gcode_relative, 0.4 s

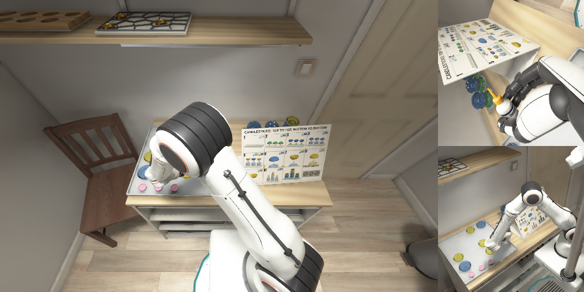R 540 175 169, 92 -38 -8, -34 -68 -66, 28, tips 22 41 177, 34 89 178, 9 90 178, -14 59 84, -30 58 76. Base. Head 0 50. Camera 18 158 828, 64 0 -77, 0 -100 0

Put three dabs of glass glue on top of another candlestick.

G91 G1 X-39.8 Y17.4 Z-23.7 A-9.4 B9.6 C5.8 S12.3
